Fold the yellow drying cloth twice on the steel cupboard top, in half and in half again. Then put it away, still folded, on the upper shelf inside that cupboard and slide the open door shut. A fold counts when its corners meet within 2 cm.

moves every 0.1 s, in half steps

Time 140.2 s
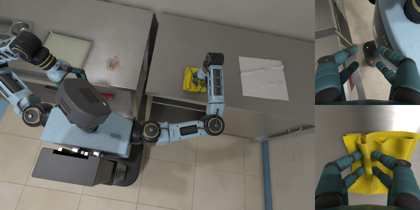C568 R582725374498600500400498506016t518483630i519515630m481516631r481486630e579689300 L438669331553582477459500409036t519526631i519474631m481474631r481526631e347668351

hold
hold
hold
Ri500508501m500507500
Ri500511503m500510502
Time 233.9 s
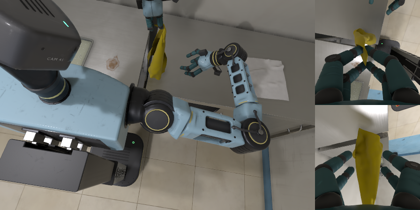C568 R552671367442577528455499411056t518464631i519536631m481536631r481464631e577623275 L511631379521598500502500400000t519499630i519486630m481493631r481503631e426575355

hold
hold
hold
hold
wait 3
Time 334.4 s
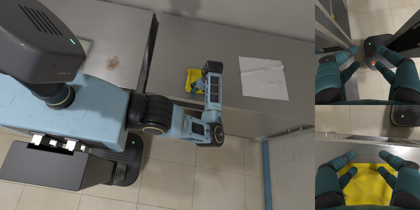C568 R579721355501600491400502507042t518471631i519529631m481529631r481471631e565663284 L439733331555582482468500405032t519524631i519476631m481476631r481524631e343650342

R500512498
hold
R498502498
hold
hold
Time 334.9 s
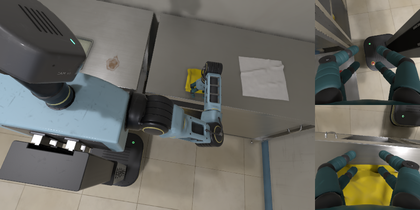C568 R579722355501600491400502507042t518471631i519529631m481529631r481471631e564664284 L439733331555582482468500405032t519524631i519476631m481476631r481524631e343650342

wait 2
R498504500
R500508500
R500512500
R500512500
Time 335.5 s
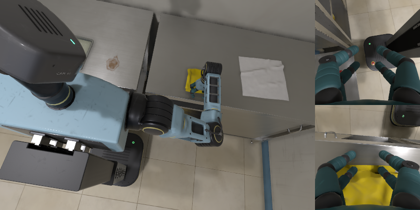C568 R579723355501600491400502507042t518471631i519529631m481529631r481471631e564664284 L439733332555582482468500405032t519524631i519476631m481476631r481524631e343650342

R500512500
R498510500
R498506500
R498504500
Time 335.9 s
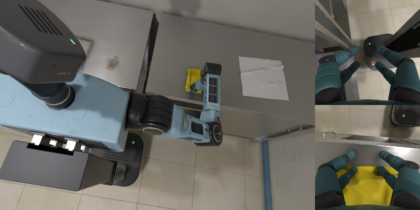C568 R579725355501600491400502507042t518471631i519529631m481529631r481471631e564664285 L439733331555582482468500405032t519524631i519476631m481476631r481524631e343650342

hold
hold
Rm500501500
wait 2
R500502498500500502500
R500504498500500504500r500499500
Rm500501501
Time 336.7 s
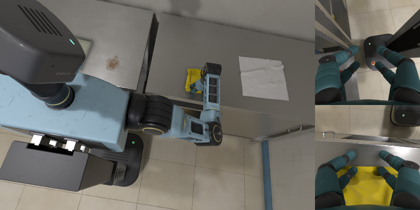C568 R579725355501600492400501507042t518471631i519529631m481529631r481471631e564664285 L439733331555582482468500405032t519524631i519476631m481476631r481524631e343650342

R498502498500500504500
Rr500499500
hold
hold
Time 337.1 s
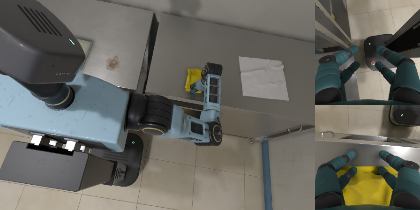C568 R579725355499600492400500507042t518471631i519529631m481529631r481470631e564664285 L439733332555582482468500405032t519524631i519476631m481476631r481524631e343650342

Rr500491500
Rr500488500
Rr500488500
Rm500502500
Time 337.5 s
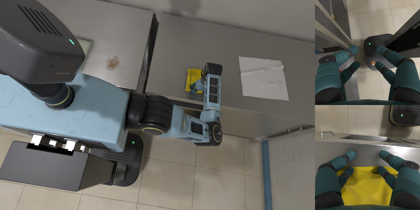C568 R579725355499600492400500507042t518471631i519529631m481529631r481462631e564664285 L439733331555582482468500405032t519524631i519476631m481476631r481524631e343650342

hold
hold
R500502498
hold
hold
Rr500494500
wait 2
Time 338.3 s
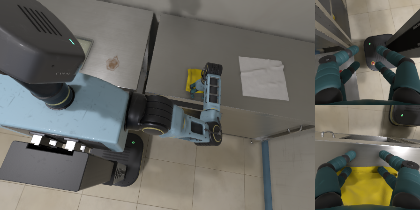C568 R579725355499600492400500507042t518471631i519529631m481529631r481457631e564664285 L439733331555582482468500405032t519524631i519476631m481476631r481524631e343650342

hold
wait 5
R500486498
R502472498
R516460499502500500500
